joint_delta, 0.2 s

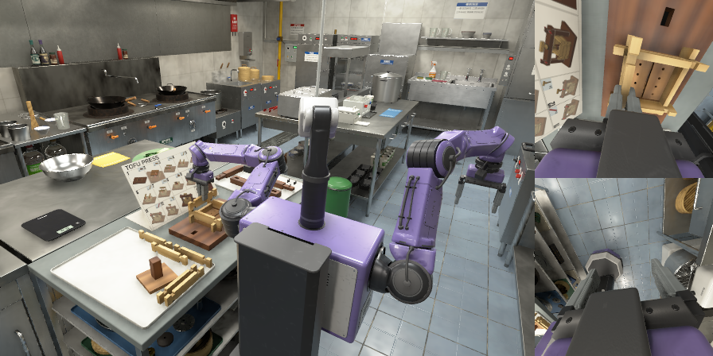R joints 153 -8 -29 77 49 -99 4, 528 -363 298, 0 0 -100, 0 -100 0, 94. L joints 107 3 -86 96 104 -101 -66, 330 626 123, -1 0 -100, -1 -100 0, 11. Torso joints 680. Base. Camera -628 -271 805, 78 47 -42, 52 -85 2

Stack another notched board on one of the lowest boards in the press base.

L497502504500502506497489 B500500500
